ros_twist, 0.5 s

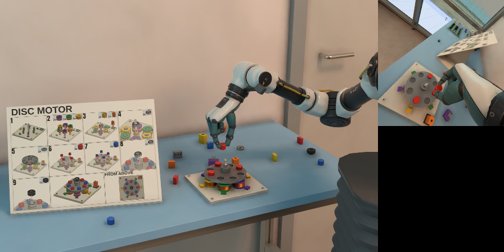R 462 -327 126, -6 8 -100, 89 46 -2, 6, tips 15 32 124, 16 61 126, 6 45 63, -10 42 56, -22 42 51. Base. Camera 523 1284 781, 2 -94 -35, -100 -2 -1

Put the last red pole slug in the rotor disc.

twist: {linear: {x: -0.041, y: 0.106, z: 0.013}, angular: {x: 0.13, y: 0.05, z: 0.67}}
gripper: {position: 0.000}
thumb: {thumb_x: 0.000, thumb_y: 0.000, thumb_z: 0.000}
index: {index_x: 0.000, index_y: 0.000, index_z: 0.000}
middle: {middle_x: 0.000, middle_y: 0.000, middle_z: 0.000}
ring: {ring_x: 0.000, ring_y: 0.000, ring_z: 0.000}
little: {little_x: 0.000, little_y: 0.000, little_z: 0.000}
cmd_vel: {linear: {x: 0.000, y: 0.000}, angular: {z: 0.000}}
